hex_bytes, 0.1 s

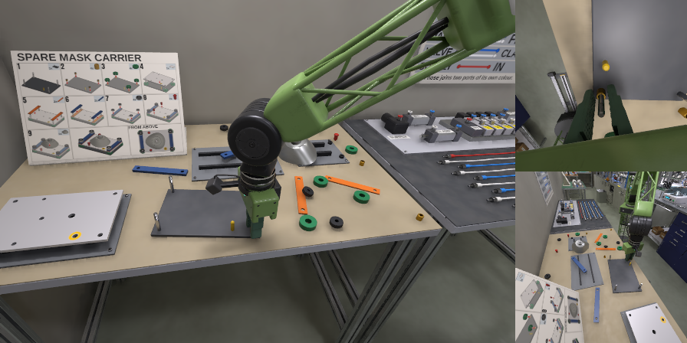R 16 437 385, 0 100 0, -30 0 95, 22. Base. Camera 446, 3 58 81, 100 -6 0

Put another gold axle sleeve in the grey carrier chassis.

7717E87938017FE82BC9E800800800
